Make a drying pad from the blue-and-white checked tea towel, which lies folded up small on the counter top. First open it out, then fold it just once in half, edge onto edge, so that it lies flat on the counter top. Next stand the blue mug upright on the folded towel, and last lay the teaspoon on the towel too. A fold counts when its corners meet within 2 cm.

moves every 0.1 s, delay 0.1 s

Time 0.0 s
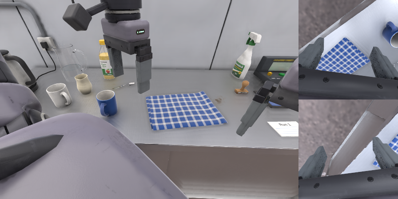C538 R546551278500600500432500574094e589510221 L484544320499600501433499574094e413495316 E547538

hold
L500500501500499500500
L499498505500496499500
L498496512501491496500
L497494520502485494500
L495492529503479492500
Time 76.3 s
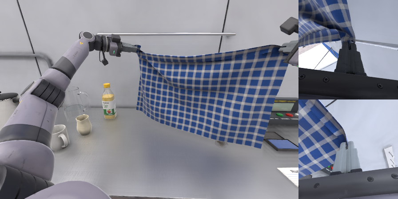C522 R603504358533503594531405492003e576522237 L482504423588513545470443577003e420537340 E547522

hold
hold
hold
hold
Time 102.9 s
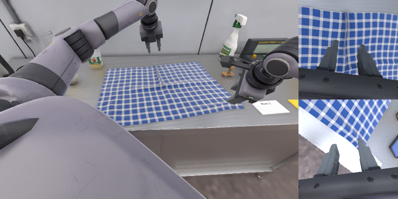C543 R568578334512586549545451575040e587522240 L503567412516590540598482500040e442539345 E542543

R477493488499515512500
R477494490500515512500 L500500500
R477495491500515511500
R477497492499515511500
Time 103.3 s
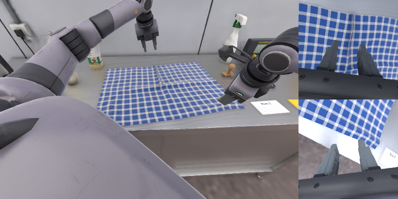C543 R558575329507588546568462563040e587519239 L499566412515591539598481505040e440538344 E542543

R477498493499515511500
R477499494500515511500 L500500500500499500500
R476499494500515510500
R476499495500515510500
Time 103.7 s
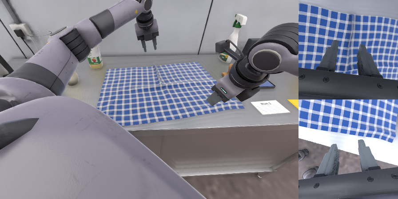C543 R549574326503589545585474546040e585518240 L499566412515591539598481506040e440538344 E542543

R475500494499516511500
R477500495499516511500
R478500495500514510500
R485500497500509506500
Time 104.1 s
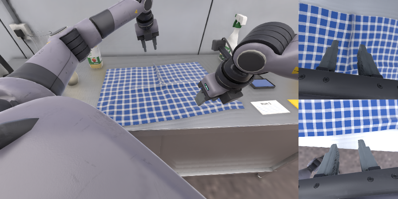C543 R539573324500590544596489525040e582516242 L499566412515591540598481506040e440538344 E542543

hold
hold
R501500500
hold
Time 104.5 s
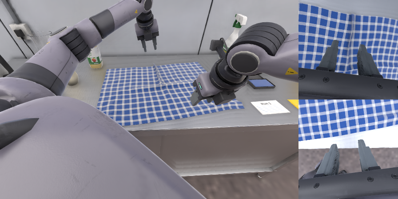C543 R536573323499590544598492519040e581516243 L499566412515591540598481506040e440538344 E542543

hold
R500500499
R500499499
hold
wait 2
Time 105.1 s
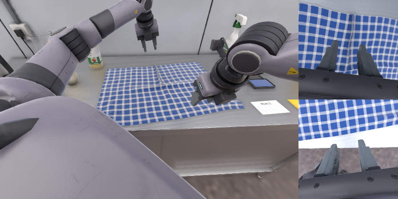C543 R536573323499590544598492520040e581516242 L499566412515591539598481506040e440538345 E542543

R490512507503501502500 L504512506502500503504
R481524516505501504500e489511512 L508524512504499505509
R473534522507501506500 L512534517505498508500
R472535525508502506500 L513536518506497509513
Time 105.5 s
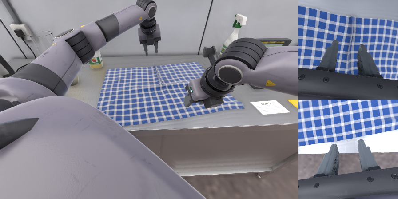C543 R531580328496588548598495518040e579519245 L501573415510590543599486506040e443540345 E542543

R474537522507501505500 L514534517506497508500
R481535519505501504500 L511531516506497507500
R488531514 L509526513505498506500
R493526510 L508521509504499506500
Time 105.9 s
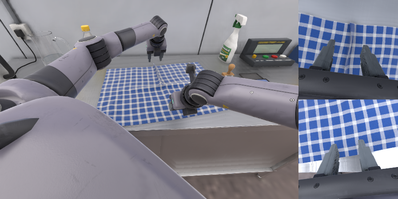C543 R521594336491583555599500516040e572529252 L507586422498587550599497510053e455544345 E542543

R497515505 L504511506
L501504502501499501505
R500500500
hold
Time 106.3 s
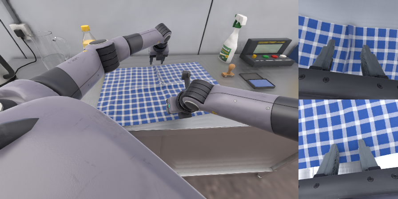C543 R520600338491583555599500516040e569534254 L508590424494585552599500511053e462546344 E542543

L500500500500500500497
hold
hold
R499503499
R498506499
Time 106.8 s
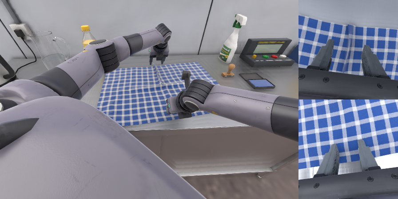C543 R520600338491583555599500516040e569534254 L508590424494585553599500511055e461546344 E542543

R497508499
R499508500
R500506500
R500504500
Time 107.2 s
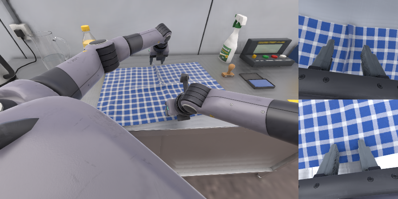C543 R519603338491583555599500516040e568535254 L508590424494585552599500511055e461546344 E542543

R500502500
hold
hold
R501502500
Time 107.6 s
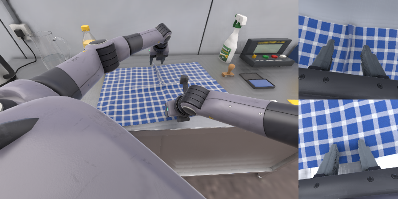C543 R519604338491583555599500516040e568536254 L508590424494585552599500511055e461546344 E542543

R501503500
hold
hold
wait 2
R499501500499499499500
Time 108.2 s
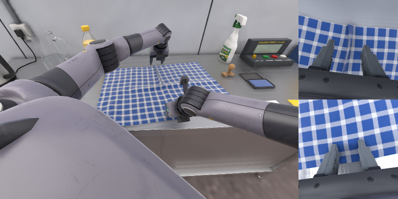C543 R520605338491583555599500516040e568536254 L508590424494585552599500511055e461546344 E542543

hold
R499501500500500500500
hold
hold
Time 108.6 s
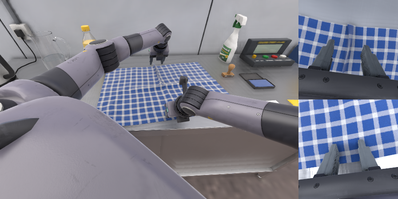C543 R519605338491583555599500517040e568536254 L508590424494585552599500511055e461546344 E542543

R500500499
R501501497498500500500
R502502496495500499500
R503503493493501499500
R504504490491501499500
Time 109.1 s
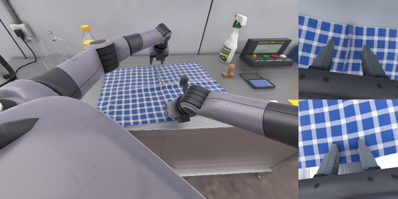C543 R520605337491585552599500517040e568536254 L508590424494585553599500511055e461546344 E542543

R505505489489500498500
R504507488488500498500
R503507488489500498500
R503507489490500498500
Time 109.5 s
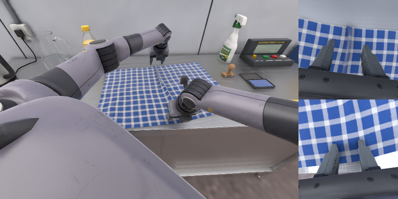C543 R521605333493591541599500516040e567536255 L508590424494585553599500511055e461546344 E542543

R503507492493500499500
R502506494495500499500
hold
hold
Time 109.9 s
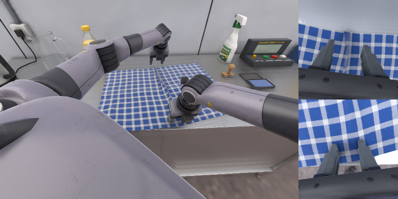C543 R522606330495595532599500516040e566536255 L509590424494585553599500511055e462546344 E542543

R500505499
hold
hold
L500511506499499500500
R500506499 L499521510497497500500
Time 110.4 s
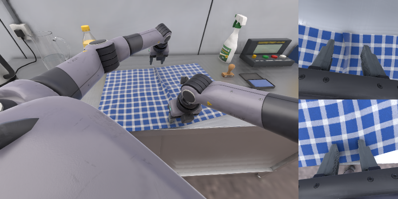C543 R522606330495595531599500516040e566536255 L508590425494585552599500511055e462546344 E542543

L500525509
L500521505499499500500
L499518503
L499516502
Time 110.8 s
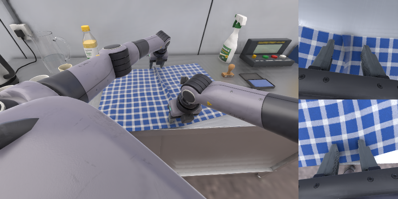C543 R522606330495595531599500516040e566536255 L508600428493586550599500514055e471548341 E542543

L501509501
hold
hold
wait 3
L500501501
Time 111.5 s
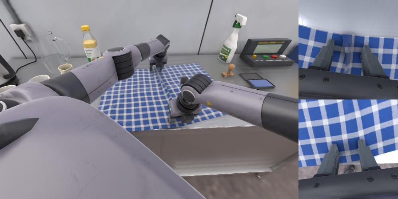C543 R522606330495595531599500516040e566537255 L508603428493586550599500514055e474550340 E542543

hold
hold
hold
R500505499
R500504499499499500490 L501501501500500500460
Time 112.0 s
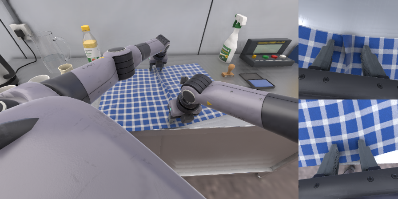C543 R522606330495595531599500516040e566537255 L508603428493586550599500514055e474550340 E542543

R500504499499499500490 L500501501500500500460
R500504499500500500490 L500500500500500500460
hold
R500503500500500500490 L500501500500500500460
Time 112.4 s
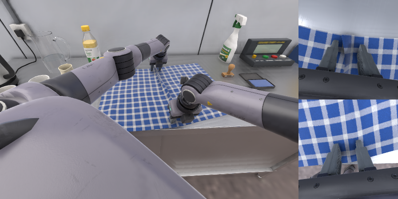C543 R522606330495595531599500516030e566537255 L508603428493586550599500514025e474550340 E542543

R500504500499500500490
R500504500499500500490
R500503500500500499490
R500503500500500500490
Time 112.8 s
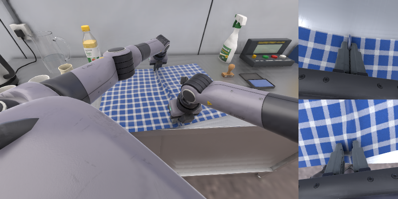C543 R522606330495595530599500516021e566537255 L508603428493586550599500514006e474550340 E542543

R500503500500500500490
R500504500500500500490
hold
R500503500500500500494
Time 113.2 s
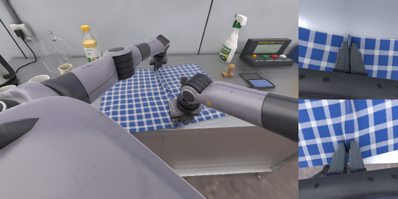C543 R522606330495595531599500516011e566537255 L508603428493586550599500514006e474550340 E542543

R500503500500500500495
hold
hold
hold
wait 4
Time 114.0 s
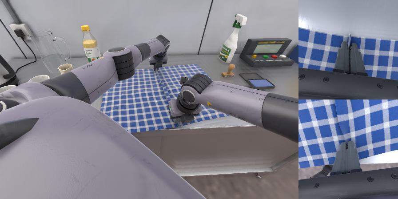C543 R522606330495595531599500516003e566536255 L508603428493586550599500514006e474550340 E542543

hold
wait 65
R502490501504500500500 L502488501503500498500
R504475504509500500500 L503476502506500496500
R505460506514500499500 L501466504508500495500
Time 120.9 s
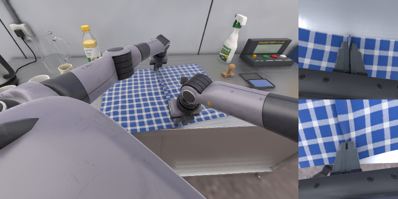C543 R523605329495595532599500516003e567535255 L509602428494586551599499514006e471550341 E542543

R506455507516499499500 L502463505509501495500
R510453510516499500500 L502462509509501495500
R513454513515499499500 L501462511509500494500
R516456516514498496500 L501461513510499493500
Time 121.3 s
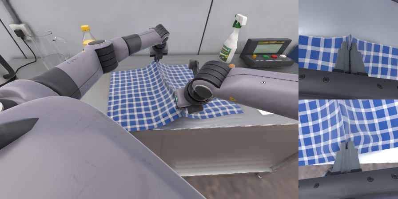C543 R526587333496585552599495516003e574524250 L509587430500579561599490512006e460546344 E542543

R518457518514497493500 L501461514510499491500
R521460520513496492500 L500462516510498490500
R523461522513496492500 L500461517511498488500
R523463522512496493500 L501462517511498488500
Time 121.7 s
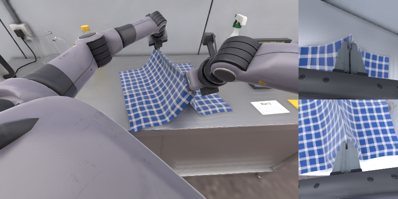C543 R534569340500573568597483518003e577517246 L510570436508569572596476512006e456541345 E542543

R524461523512496492500 L500461517510497488500
R524463523512496492500 L501462515510497488500
R526465524513497492500 L503463515511497488500
R529467524513498490500 L503466515510498487500
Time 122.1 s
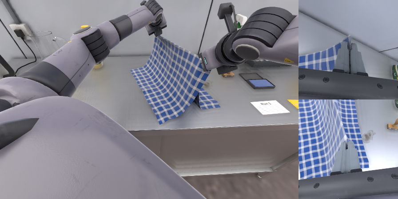C543 R543553350503561580593469520003e578514243 L510554442516556581590458511006e454538345 E542543

R531468524512499488500 L505469514509500486500
R531470525512499487500 L505471513508500486500
R532471525512500486500 L505472513508500485500
R534474525512500486500 L507474512508500485500
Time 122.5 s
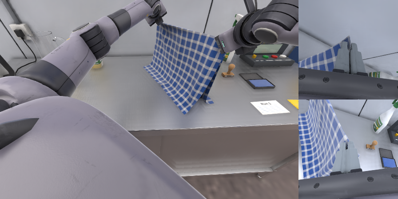C543 R556539360509545589586452515003e578514244 L512540448525541588580440505006e456536344 E542543

R533475525512500487500 L508476510508501486500
R532476524511500487500 L508477509508501486500
R528479520510500488500 L508478509507501486500
R524482517508500490500 L508479508507500486500
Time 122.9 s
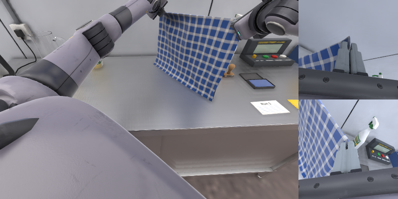C543 R570529370516527595575434506003e574517247 L515530452533525591565424497006e459535344 E542543

R520486514506500493500 L507481506506500488500
R511492508504501496500 L504488504504500493500
hold
R501500500
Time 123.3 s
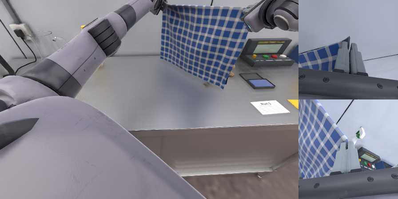C543 R577523376518517597567426500003e570520250 L518522455537513592552415491006e464533343 E542543

hold
hold
hold
hold
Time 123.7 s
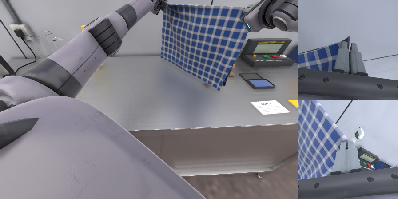C543 R577523376519516597567426499003e569520251 L518522455537512592552415490006e465533343 E542543

hold
hold
hold
hold
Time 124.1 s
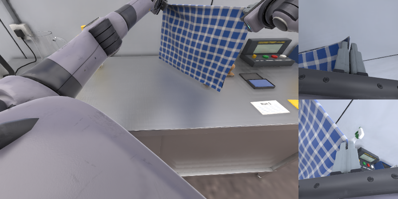C543 R577523376519516597567426499003e569520251 L518522455537512592552415490006e465533343 E542543

hold
hold
hold
hold
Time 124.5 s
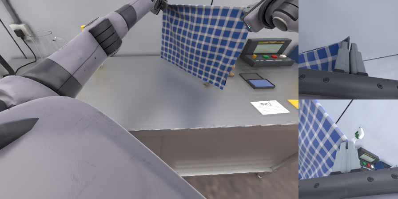C543 R577523376519516597567426499003e569520251 L518522455537512592552415490006e465533343 E542543

hold
hold
hold
hold
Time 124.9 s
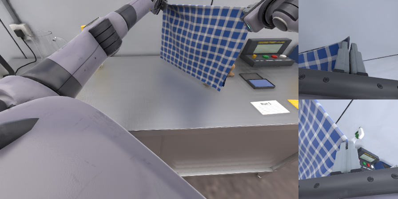C543 R577523376519516597567426499003e569520251 L518522455537512592552415490006e465533343 E542543

hold
hold
hold
hold
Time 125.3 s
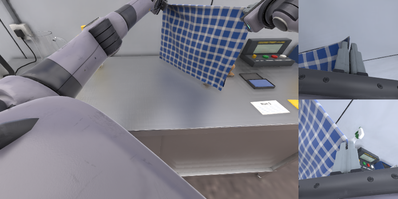C543 R577523376519516597567426499003e569520251 L518522455537512592552415490006e465533343 E542543

hold
hold
hold
hold
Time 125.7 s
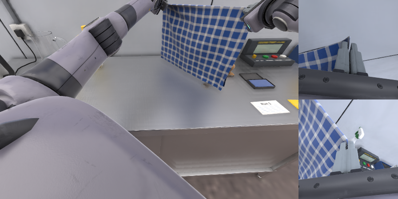C543 R577523376519516597567426499003e569520251 L518522455537512592552415490006e465533343 E542543

hold
hold
hold
hold
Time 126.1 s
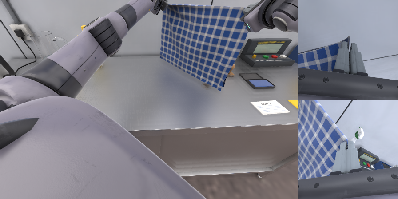C543 R577523376519516597567426499003e569520251 L518522455537512592552415490006e465533343 E542543

hold
hold
hold
hold
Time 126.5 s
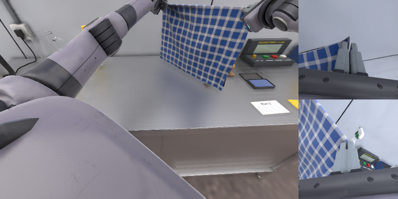C543 R577523376519516597567426499003e569520251 L518522455537512592552415490006e465533343 E542543

hold
hold
hold
hold
